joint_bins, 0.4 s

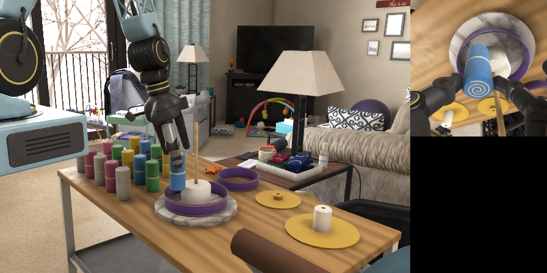R joints -19 25 -23 145 -15 2 -31, 481 -59 174, 17 -17 -97, 71 71 0, 38, tips 0 -33 175, 30 96 176, 0 28 178, -30 99 175. Torso joints 554. Camera -226 -736 473, 75 61 -24, 64 -77 1

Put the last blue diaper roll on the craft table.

101 107 117 120 132 162 143 39 128 128 128 128 127 129 128 128 128 128 126 128 128
